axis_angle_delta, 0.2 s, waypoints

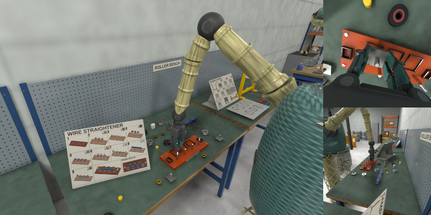R 604 -229 73, 0 -1 -100, -35 -94 0, 43. Base. Camera 290 603 808, 41 -79 -46, -88 -47 2

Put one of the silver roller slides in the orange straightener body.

position: -0.1 0.1 -0.2; rotation: 0.43 -0.08 -0.90 0.3; gripper: 3.5
base: 0.0 0.0 0.0
